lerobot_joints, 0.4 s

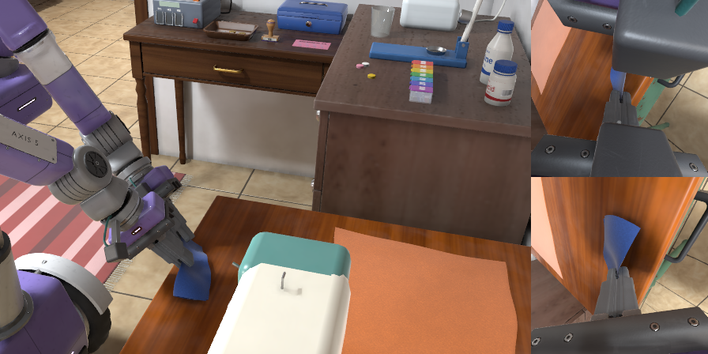R joints 38 67 35 102 -140 23 -16, 576 -148 789, 58 27 -77, -70 -32 -64, 3. L joints -54 88 -41 100 -3 -34 -20, 552 -84 784, 72 -25 -65, -69 -33 -64, 3. Torso joints 238. Camera 872 -837 1390, -20 84 -51, 97 25 3
{"right_j1.pos": 38.5, "right_j2.pos": 67.1, "right_j3.pos": 35.4, "right_j4.pos": 101.7, "right_j5.pos": -140.0, "right_j6.pos": 23.2, "right_j7.pos": -16.0, "right_grip.pos": 3, "left_j1.pos": -53.7, "left_j2.pos": 88.4, "left_j3.pos": -40.7, "left_j4.pos": 99.7, "left_j5.pos": -2.9, "left_j6.pos": -34.4, "left_j7.pos": -20.3, "left_grip.pos": 3, "t1.pos": 238.2}

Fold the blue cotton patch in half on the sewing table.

{"right_j1.pos": 38.6, "right_j2.pos": 67.5, "right_j3.pos": 35.6, "right_j4.pos": 101.5, "right_j5.pos": -140.6, "right_j6.pos": 23.5, "right_j7.pos": -15.7, "right_grip.pos": 0, "left_j1.pos": -53.4, "left_j2.pos": 88.5, "left_j3.pos": -40.3, "left_j4.pos": 99.5, "left_j5.pos": -2.3, "left_j6.pos": -34.1, "left_j7.pos": -21.0, "left_grip.pos": 0, "t1.pos": 238.3}
